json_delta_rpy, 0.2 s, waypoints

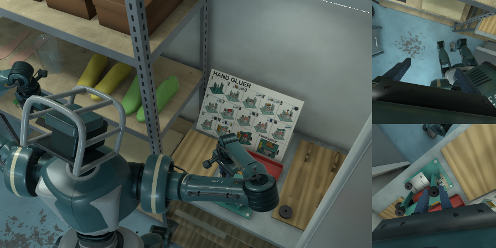R 249 -417 162, 0 0 -100, 68 74 0, 25. L 229 221 431, 0 0 -100, -34 -94 0, 110. Base. Camera -504 -402 1421, 61 11 -79, 14 -99 -2

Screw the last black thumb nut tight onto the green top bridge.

{"right": {"position": {"x": -0.9, "y": 0.5, "z": 0.5}, "rotation": {"roll": 0.0, "pitch": 0.0, "yaw": -27.2}, "grip": 0.18}, "left": {"position": {"x": -0.3, "y": 0.1, "z": 0.5}}, "base": {"forward": 0.0, "left": -0.1, "turn_left": 0.0}}
